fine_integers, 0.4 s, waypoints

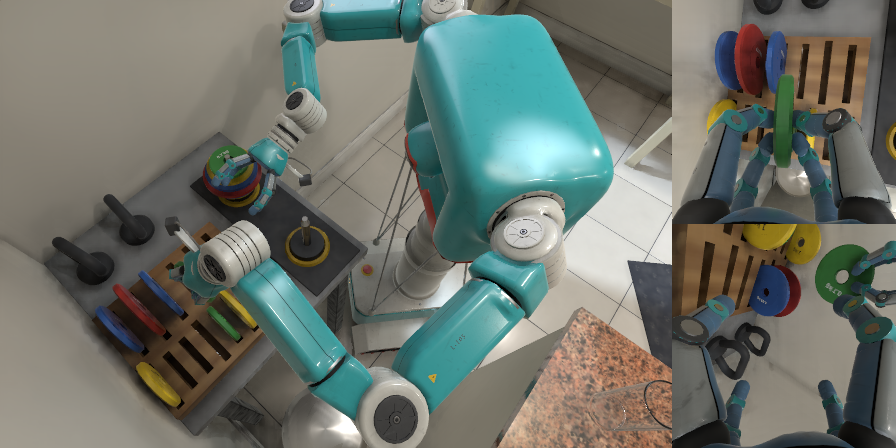R 514 38 960, 69 60 -41, 52 -1 85, 108, tips 0 -61 123, 61 0 123, 0 61 123, -61 0 123. L 584 221 987, 49 -21 -85, -4 -98 21, 18, tips 0 15 122, 16 0 122, 0 -16 122, -17 0 123. Base. Camera 382 499 1670, -7 -47 -88, -99 11 2
51402,3815,96022,13863,20026,15297,10809,0,-6091,12297,6103,0,12327,0,6058,12338,-6056,0,12309,58433,22143,98732,28270,182,7475,1760,0,1542,12199,1554,0,12162,0,-1558,12192,-1655,0,12279,0,0,0

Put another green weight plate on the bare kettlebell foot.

50421,7506,96895,12162,18033,18075,10820,0,-6103,12294,6141,0,12321,0,6133,12331,-6090,0,12303,54872,16779,100559,28247,167,7484,260,-100,-658,10797,-1347,100,10064,-300,1442,10091,1739,100,9582,-4,-4,3
